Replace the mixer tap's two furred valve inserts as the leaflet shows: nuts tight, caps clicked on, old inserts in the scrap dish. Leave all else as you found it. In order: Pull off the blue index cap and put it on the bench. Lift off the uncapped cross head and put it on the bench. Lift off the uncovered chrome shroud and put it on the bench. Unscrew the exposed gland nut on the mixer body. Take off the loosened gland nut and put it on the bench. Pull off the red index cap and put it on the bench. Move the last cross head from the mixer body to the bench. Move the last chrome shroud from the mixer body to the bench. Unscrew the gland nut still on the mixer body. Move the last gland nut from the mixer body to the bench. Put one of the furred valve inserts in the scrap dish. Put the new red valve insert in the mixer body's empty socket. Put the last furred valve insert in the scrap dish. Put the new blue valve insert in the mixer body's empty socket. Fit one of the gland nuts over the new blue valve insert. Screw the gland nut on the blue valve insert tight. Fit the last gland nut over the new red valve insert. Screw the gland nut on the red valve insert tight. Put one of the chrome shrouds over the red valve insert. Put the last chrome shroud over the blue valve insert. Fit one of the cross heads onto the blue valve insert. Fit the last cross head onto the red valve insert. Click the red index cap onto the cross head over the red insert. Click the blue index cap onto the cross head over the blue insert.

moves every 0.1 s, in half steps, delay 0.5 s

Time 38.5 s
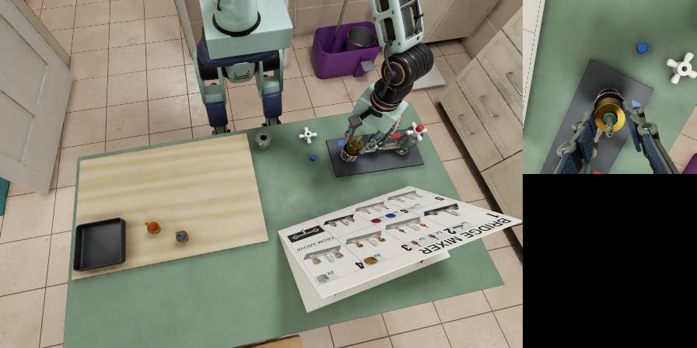C566 R568665348500600500410500544039e526540403

R499500498500382500500
R499500498500382500500
R499500498498384501500
R499500498498384501500
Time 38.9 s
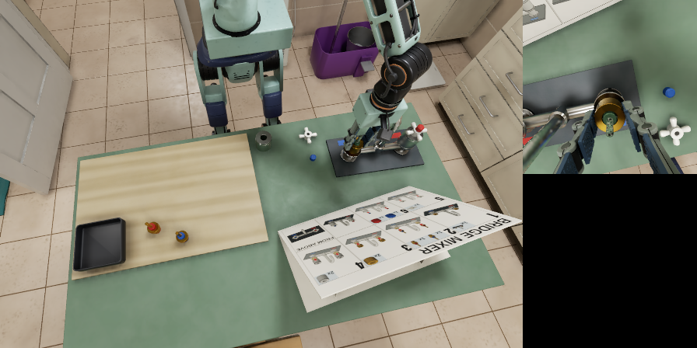C566 R568665348500600500409500458039e520540397

R499500498498382501500
R499500498498384501500
R499502498498384501500
R499502498500382500500
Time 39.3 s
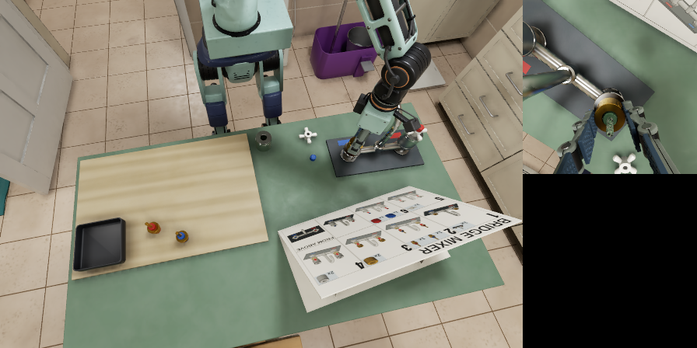C566 R568665348500600500475500403039e514541392

R499502498500382500500
R497502499500380500500
R497502499500386500500
R499502498500400500500
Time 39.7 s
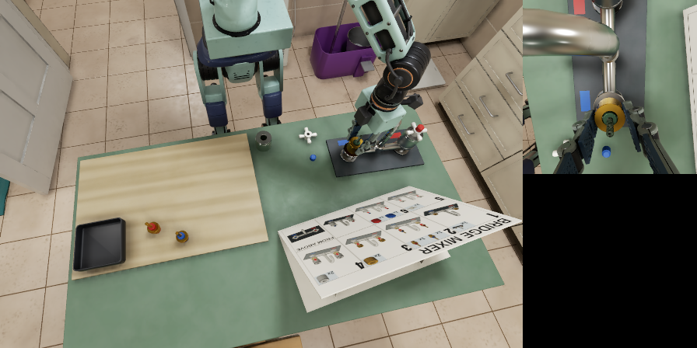C566 R569665348500600500560500420039e509543386

R499502498500418500500
R499502498500452500500
hold
hold
